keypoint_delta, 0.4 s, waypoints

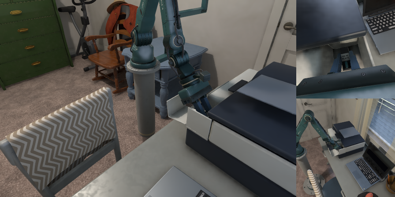R 191 423 497, 42 77 -48, -75 0 -66, 23. Camera 566, -2 57 82, 100 3 0

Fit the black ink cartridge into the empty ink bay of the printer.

R500508500482500485517500515
